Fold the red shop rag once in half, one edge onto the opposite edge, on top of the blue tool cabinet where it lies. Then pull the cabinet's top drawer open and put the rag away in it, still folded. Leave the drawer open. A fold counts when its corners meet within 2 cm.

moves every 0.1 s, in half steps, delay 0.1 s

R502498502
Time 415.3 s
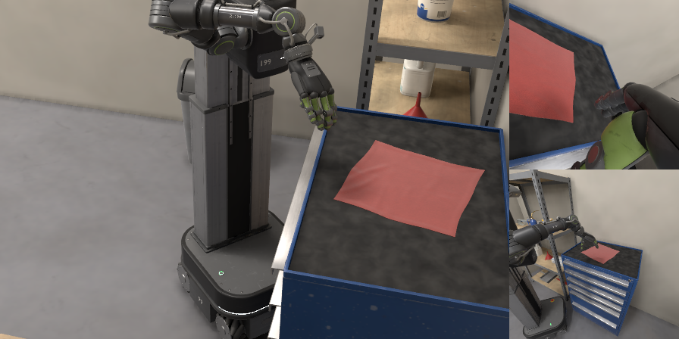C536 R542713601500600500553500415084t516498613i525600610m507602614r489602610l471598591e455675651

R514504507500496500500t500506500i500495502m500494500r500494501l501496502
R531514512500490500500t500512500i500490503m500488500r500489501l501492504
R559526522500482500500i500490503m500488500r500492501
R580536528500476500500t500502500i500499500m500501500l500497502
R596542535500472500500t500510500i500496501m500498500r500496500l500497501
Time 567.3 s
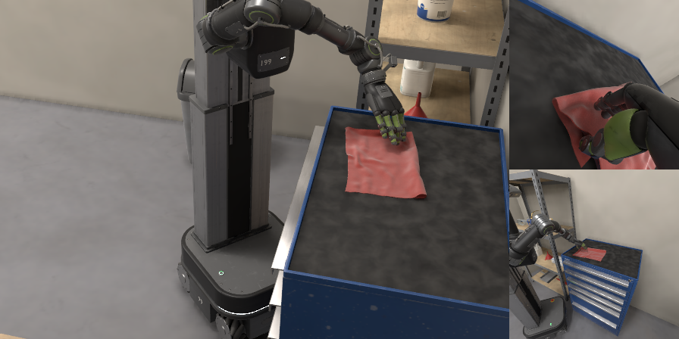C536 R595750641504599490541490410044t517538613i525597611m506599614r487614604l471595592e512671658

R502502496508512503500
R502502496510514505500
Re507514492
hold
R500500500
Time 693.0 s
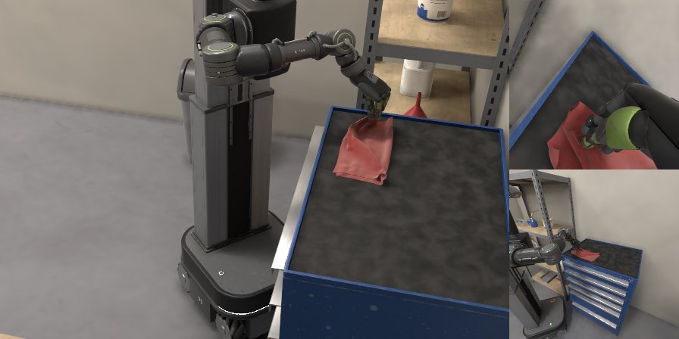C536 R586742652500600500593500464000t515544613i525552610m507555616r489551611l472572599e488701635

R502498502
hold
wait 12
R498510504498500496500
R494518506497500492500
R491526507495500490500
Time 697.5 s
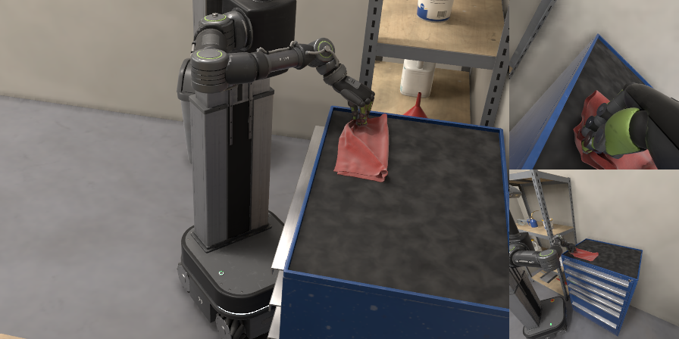C536 R579751659510599496593489464000t514537614i524549609m506550614r489551611l472572599e480705634

hold
Rt499498500
hold
Rt499498500
hold
Ri501505502m500502501r500502501l500503500
Rt499498500
hold
R502502502i500504502m500502501r500502501l500503500
Ri500504501
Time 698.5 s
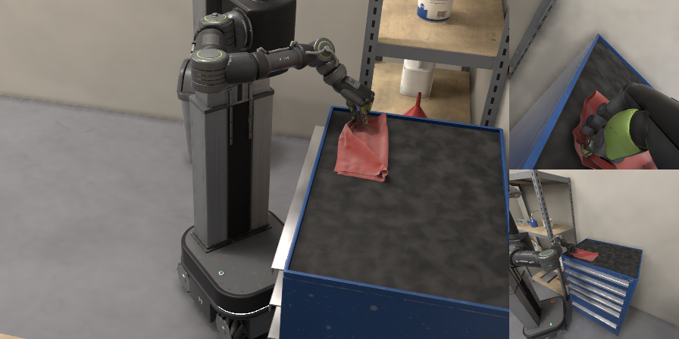C536 R579751659510599496593490464001t514535614i525553610m506550614r489552611l472574599e480705634

Rr500502501
Rm500502501r500502501
Rt500498500i500502501r500502501
Rm500502501r500502501
Rm500502501
Rt499497500i500504501r500502501
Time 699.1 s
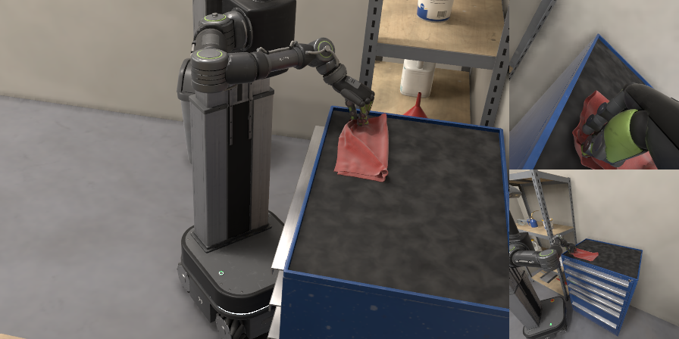C536 R579751659510599496593490464003t513534614i524555611m506551615r489555612l472576599e480705634

Ri500505502
Rt499496500i500504501r500502500
Rt499496500r500502501
Rt499495500
Rt499495500r500502501
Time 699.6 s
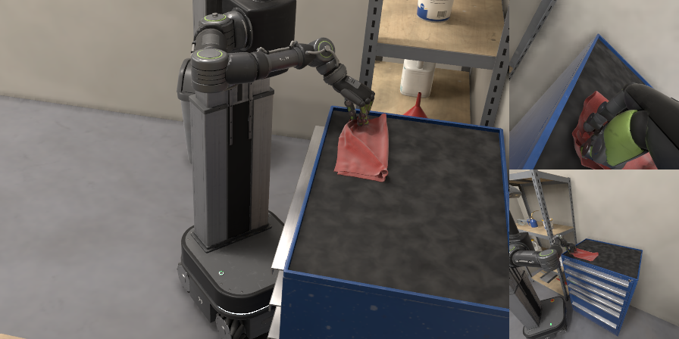C536 R579751659510599496593490464007t513532613i524558612m506551615r489557613l472576599e480705634

R502504502502502504500t499494500r500502500
R504502500505504510500t499494500r500502500
R506502500509506521500t499493500
R506502498510508527500t499492500r500502501
R506502500512512527500t499495500
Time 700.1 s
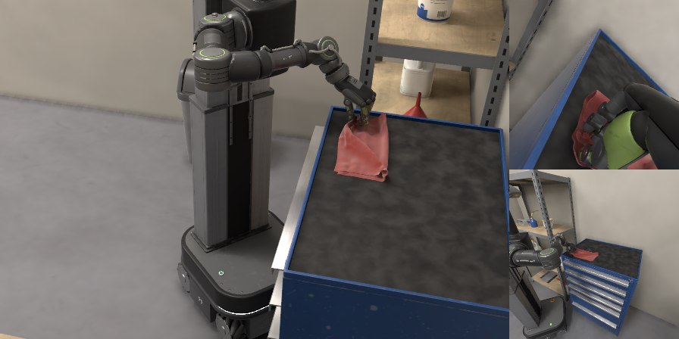C536 R579751659501600500592499461013t512526613i524558612m506551615r489556613l472576599e485703634

R506504500510516523500
R504504500507524515500r500502500
R502504500503528508500r500502500
R502502500502528502500e518500503
R502502500500520500500r500502500
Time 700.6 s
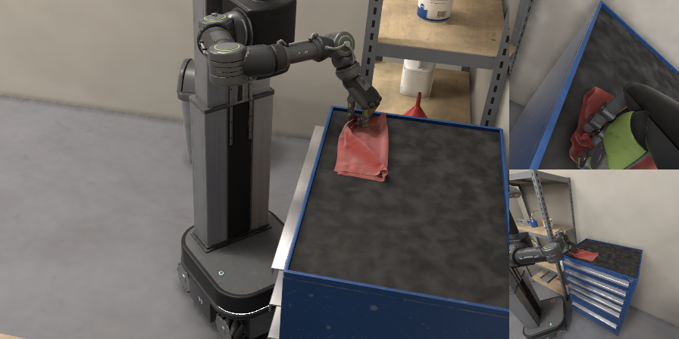C536 R580751659488599507583514446017t511522613i524558612m506551615r489559613l472576599e492700635

R502504500500512500500r500502500
Rr500502500
R500502502r500502500
Rr500502500
hold
hold
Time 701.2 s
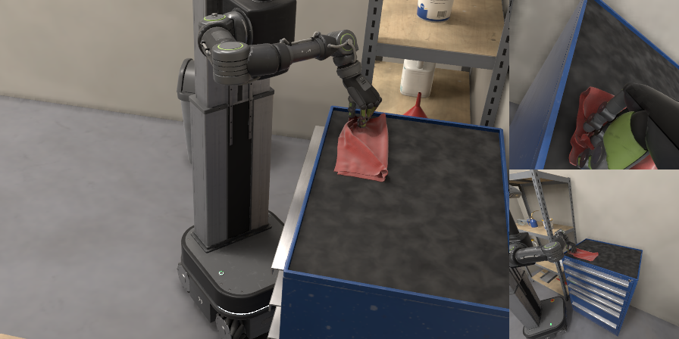C536 R580751659489599508579513440017t511522613i524558612m506551615r489563613l472576599e493701635

R500502502498502496500
R500502504495504492500r500499500
R498502504489506485500
R498502504485506481500
R498500504483506481500
R498500504483506481500r500501500
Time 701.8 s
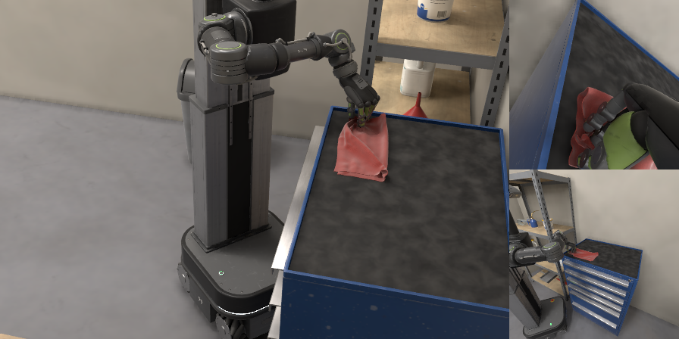C536 R580751659499600500577501437017t511522613i524558612m506551615r489562613l472576599e491700635

R500500504487506485500
R500500504491504487500
Rt500501500m500502501
Rm500502501r500499500
R502504500m500502501
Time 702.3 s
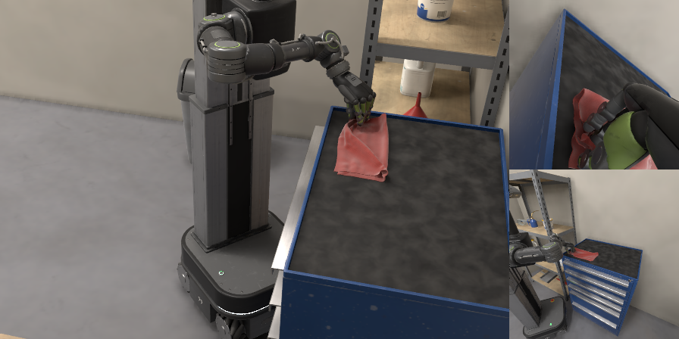C536 R579751659509599492575488434017t510522613i524558612m506553616r489562613l472576599e490700635

Rt501500500m500502501
hold
Rm501502501r500501500
hold
R502500500
R502494500m500502501
R502490500r500499500e500502500
R502486500502496502500m500502501e496500500
R502480502504492506500e496498500
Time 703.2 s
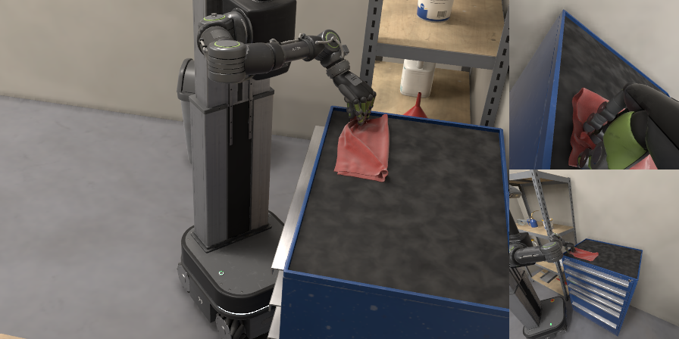C536 R579750659509599492575488435018t511522613i524558612m506555617r489563613l472576599e490700635

R502472500507484511500m500502501r500501500
R502470500509482513500m500502501r500501500
R502474500509484513500m500502501
R502482500507488509500m500502501r500499500
R502490502m500502501
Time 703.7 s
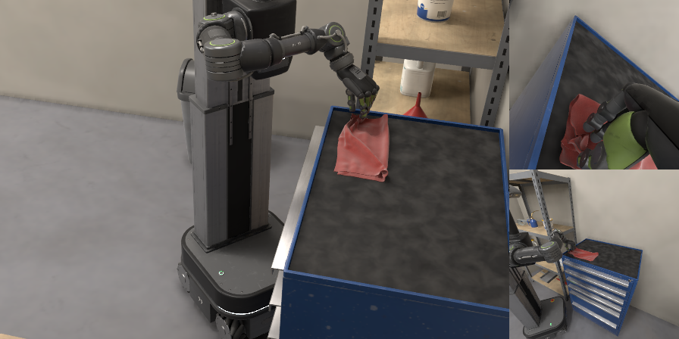C536 R579744659501600499583499443020t511522613i524558612m507558618r489563613l472576599e488698635

Rm500502501
Rm500502501r500501500
R500500502m500502501
R502500502m500502501
R508500501498494500500m500502501r500500499
R516500501498488498500m500502501
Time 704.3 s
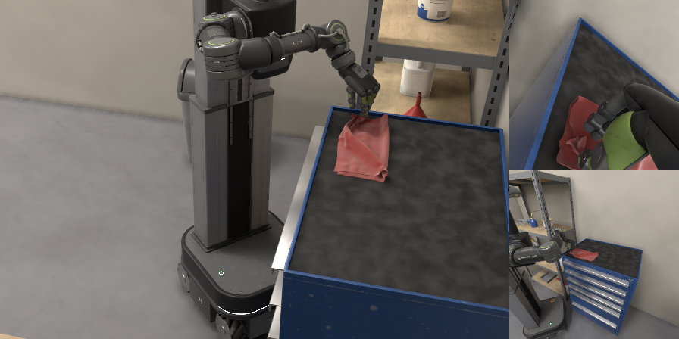C536 R580743659500600500584500445022t511522613i524558612m507561619r489563613l472576599e488698635

R522502500498482498500m500502501r500499499
R524502500498480498500m500502501r500497499
R524502500498480498500m501502501
R522502502500482498500m501502501
R518506501500486498500t500501500m500502501
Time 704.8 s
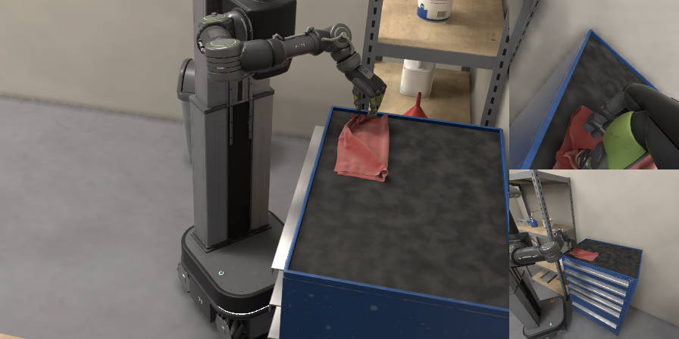C536 R585744658502600499591498458023t511522613i524558612m507564619r488560611l472576599e489699635

R512510501500490498500
R506514502m500502501
R500516502e500514498
R500518502m500502500
R500520502m500503501
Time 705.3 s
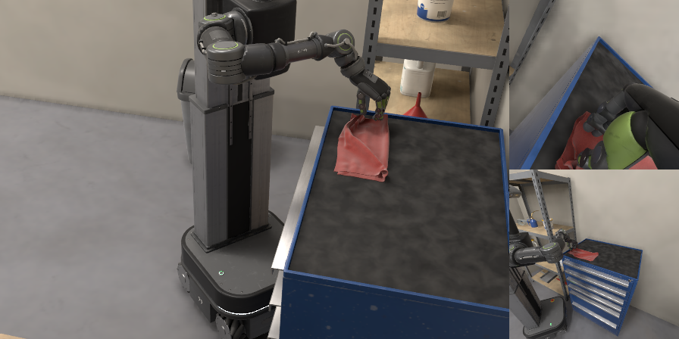C536 R587747659502600499593497464023t511523613i524558612m507566620r488560611l472576599e490701635

R500520502m500503501
R500518504
R500510502m500502500
R500504502m500503500
Rm500503501
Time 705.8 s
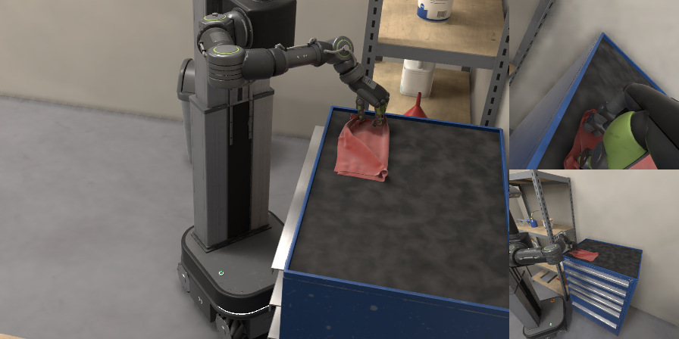C536 R587750659503600499593497464024t511523613i524558612m507567620r488560611l472576599e490702635

hold
hold
hold
Rt498490500m501502500
hold
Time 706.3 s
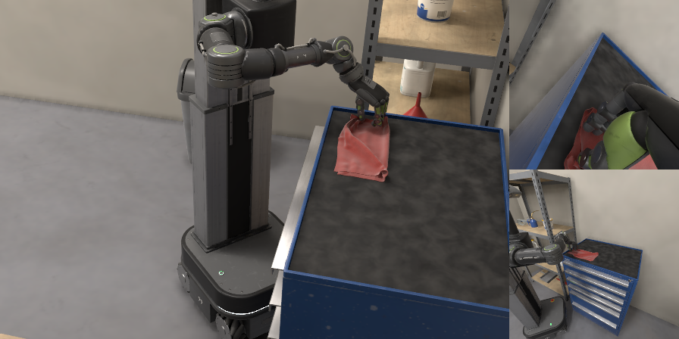C536 R587750659503600499593497464026t511522613i524558612m507569620r488560611l472576599e490702635

Rt498490500
Rt499491500m500501500
Rm500499500
Rt499494500
Rt499495500
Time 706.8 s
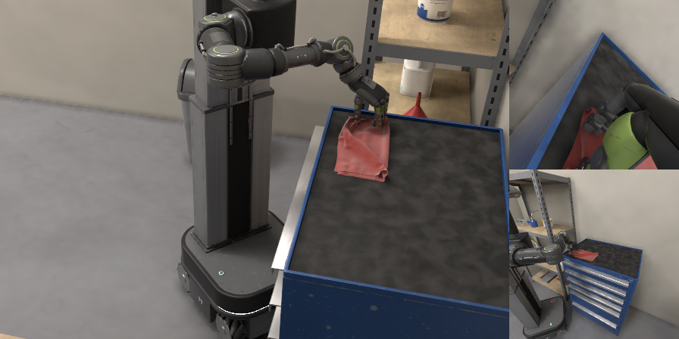C536 R587750659503600499593497464038t509510613i524558612m507569620r488560611l472576599e490702635

Rt499495499m500501500
hold
hold
hold
Rm500499499
Rt499498500m500499500
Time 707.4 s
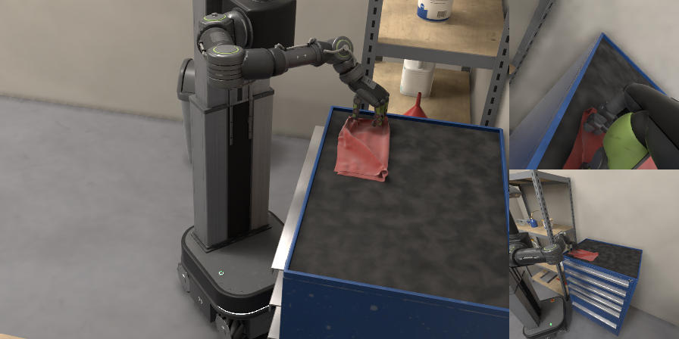C536 R587750659503600499593497464043t508505612i524558612m507569619r488560611l472576599e490702635

hold
Rm500497499
Rt500498500m500499500
Rt500497500
Rm500499500
Rt499497500m500501500
Rt499497499m500502500
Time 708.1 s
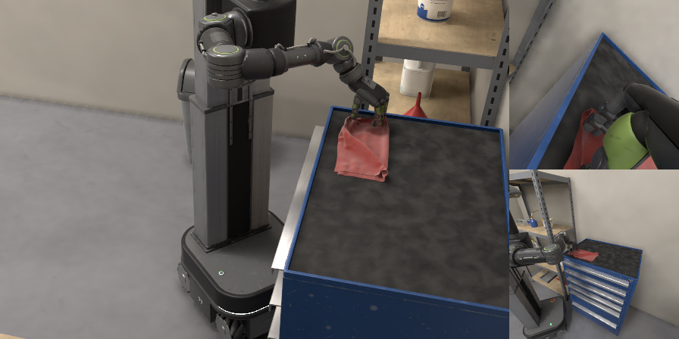C536 R587750659503600499593497464046t507500612i524558612m507567619r488560611l472576599e490702635

Rt499496499m500501500
Rt499496499m500500499
hold
Rm500498499
Rm500496499
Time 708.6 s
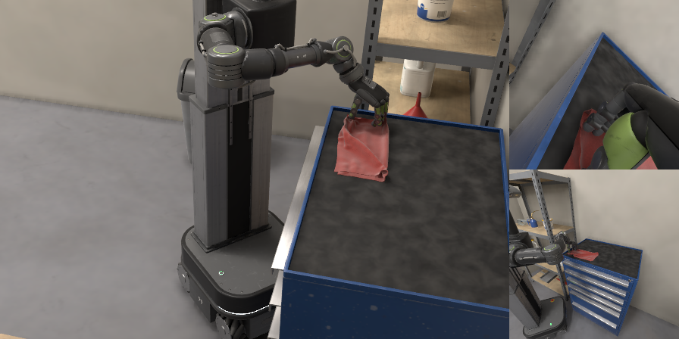C536 R587751659503600499593497464051t506495611i524558612m507567618r488560611l472576599e490702635

hold
R500496502
R500490502m499498499
R494484500500502500500
R486482499500504502500m500499499
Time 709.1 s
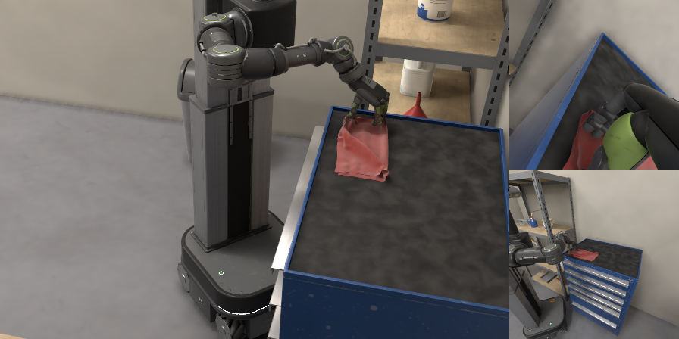C536 R586749659503600499593497463049t506495611i524558612m507563617r488560611l472576599e489702635

R476482500500504502500m500498499
R470482500500506502500m500498499
R466482500500506502500m500498499
R466482498502506502500m500498499e474498500
R466482496502506502500m500498499e470498500
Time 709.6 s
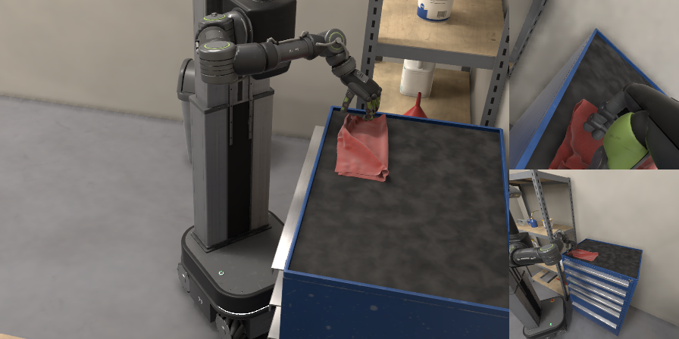C536 R579745658501600499591499459048t506495611i524558612m507560615r488560611l472576599e483700635

R464484494e470500502
R466486492500502502500
R471490490m500499499
R483494491
hold
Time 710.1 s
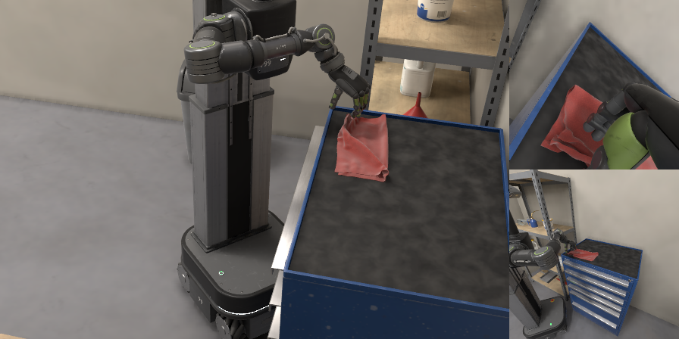C536 R572742655500600500590500457047t506495611i524558612m507558614r488560611l472576599e476700635

R500500502
hold
hold
hold
R505494482500496500500t510506502i501516502m500512501r500512501l500503499
R511488461500490500500t510511502i501520502m500520500r500519500
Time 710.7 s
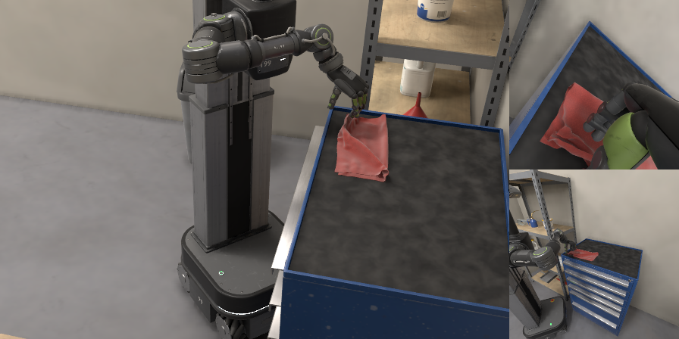C536 R572742655500600500591500458048t507496612i524560612m507560614r488561611l472576599e475700635

R517482435500484500500t509514502
R520480419500480500500t504512501l500502500e492510499
R521478405500478500500t501512500i500506500l500502500e498514498
R523482401500476500500t501511500l500501500e508514497
R523488405498476500500t500510499l500499500e514510497
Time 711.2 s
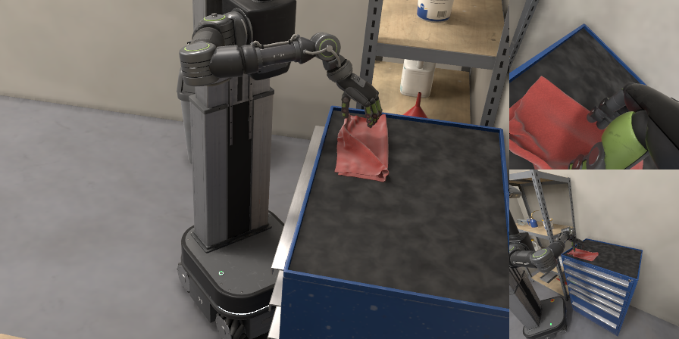C536 R576738635499600501596501474046t516514614i525575614m507578614r488578611l472580598e474702635

R522496411498476498500t500504500i500502500e524514496
R520502415498478498500t500505500i500503500e530514496
R520508417498478500500e538520497
R520510419498478500500l500499500
R519510421498478500500
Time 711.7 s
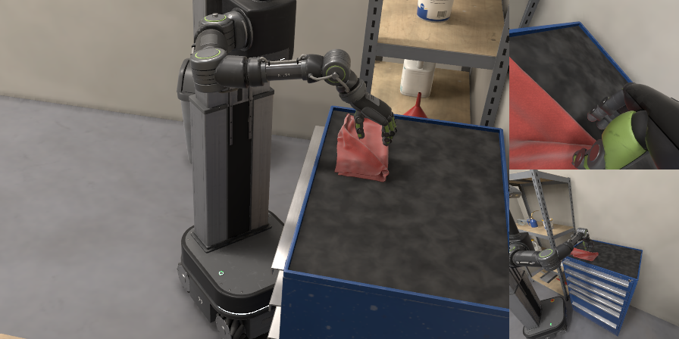C536 R581738613500600500600500493040t516521613i525578614m507578614r488579611l472579598e483706634

R517508435498482500500
R511506453498486500500
R506502476
hold
hold
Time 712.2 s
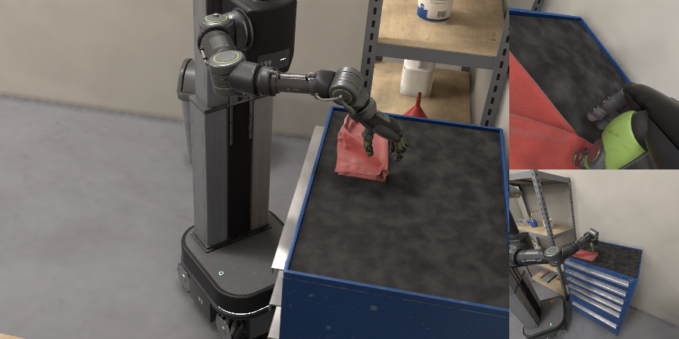C536 R583740603500600500600500503040t516522613i525578614m507578614r488579611l472578598e491707634

hold
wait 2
R502496502
R502496504
hold
hold
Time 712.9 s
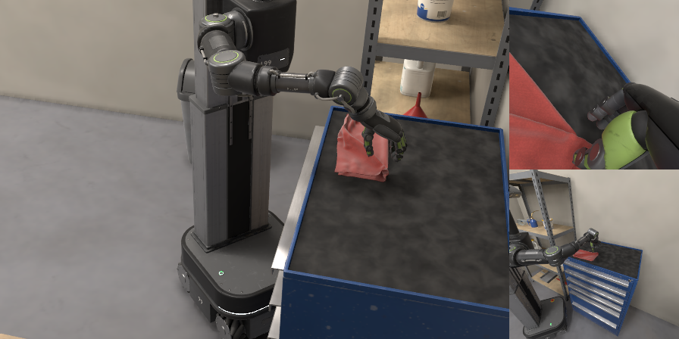C536 R584740603500600500600500503040t516522613i525578614m507578614r488579611l472578598e491706634

hold
R504512506500504496500
R505526510501510492500
R505538510501514490500
R504534506499512490500
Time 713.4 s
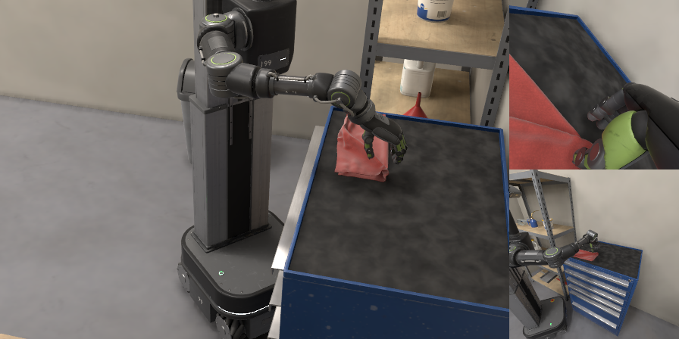C536 R585744604504600500600496497040t516522613i525578614m507578614r488579611l472578598e488708634

R504532504
R506526502
R508520501
R510512497
R509504493
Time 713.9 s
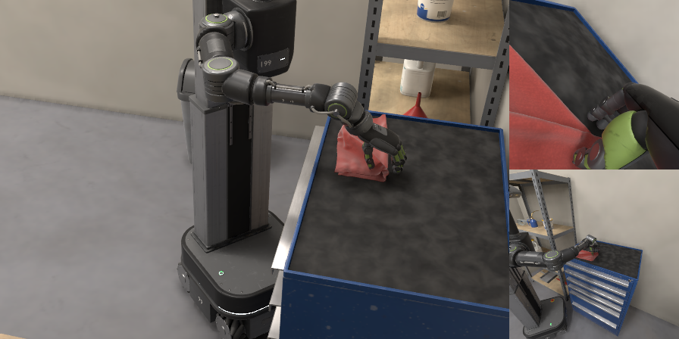C536 R586750603507600499600493495040t516522613i525578614m507578614r488579611l472578598e487711634

R509500493
R509498491
R511498491
R511498491
R511498493
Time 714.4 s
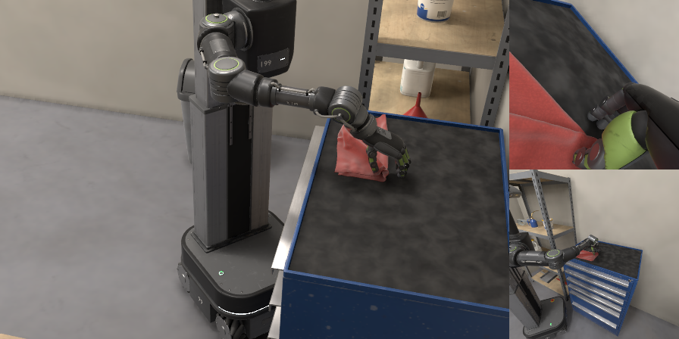C536 R588751600507600500600493495040t516522613i525578614m507578614r488579611l472578598e491711634

R511498493
R509498493
R506498494
Re502508502
hold
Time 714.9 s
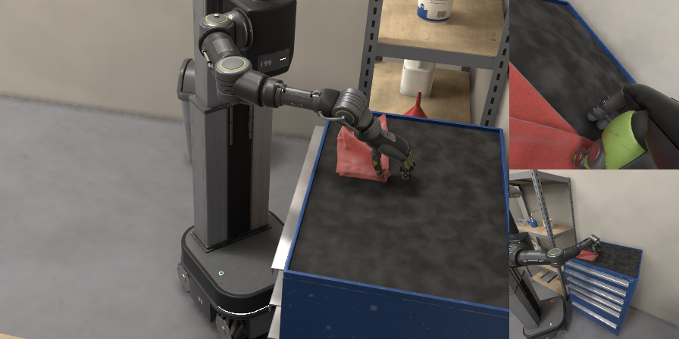C536 R590750598507600499600493495040t516522613i525578614m507578614r488579611l472578598e495711635

hold
hold
R504498500
R506498496
R508496495
R508496495
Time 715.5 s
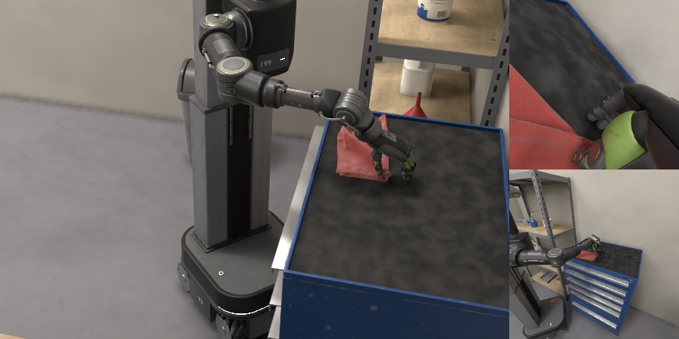C536 R591750598507600499600493495040t516522613i525578614m507578614r488579611l472578598e496711635

R508496495
R508498495
R508498495
R508498495
hold
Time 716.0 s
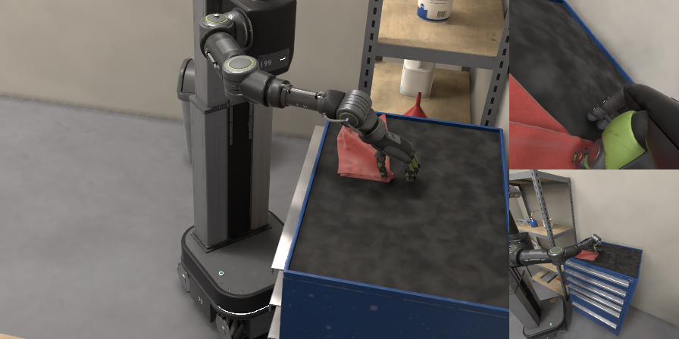C536 R592750596507600499600493495040t516522613i525578614m507578614r488579611l472578598e500711636

hold
hold
R498498500500510504500t500503500i500497500m500498500r500497500l500504500
R496500498501516508500t500505500i500495500m500496500r500495500l500502500
R494500500t500505500i500495500m500496500
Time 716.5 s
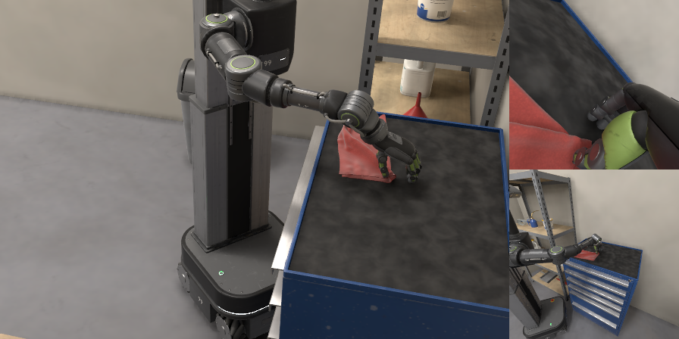C536 R593750595505600499599495491038t516523614i525577614m507577614r488577611l472580598e501710637

R494500502t500505500i500495500m500496500r500495500l500499500
R494498504t500505500i500495500m500496501r500495500l500497501
R494498504t500505500i500495500m500496501r500495500
R494498502t500505500i500495500m500495500r500495500l500499500
R494498502498500498500t500505500i500495500m500494500r500495500l501497501
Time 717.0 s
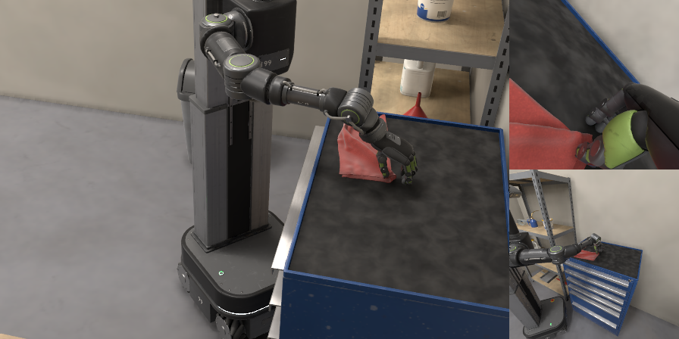C536 R591750595503600500599497488024t517530614i525569614m507571615r488570611l472578598e499710636

R494498504t500505500i500495500m500493500r500495500l500496501
R494500504t500505500m500494500r500495500l500499500
R494500504500500498500t500505500i500495499m500493500r500495500l500497500e488510495
R494498504t500505500i500499500m500493500r500495500l500495501
R494498502500502496500t500506500m500494500r500495500l500494500
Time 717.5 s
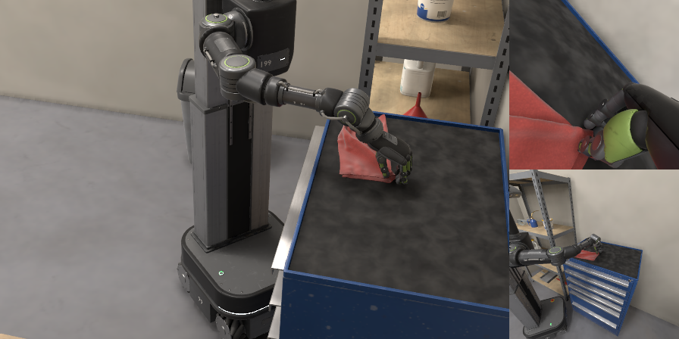C536 R590750595505600499599495488009t517537614i525562613m507562615r489563611l472573599e496711635

R496496502t500506499i500498499m500493499r500495500l500494500
Rt500506499i500496499m500493499r500495500l500497500
R500498502m500493499r500494500
Ri500500501r500494500
Ri500499500r500494499l500499500
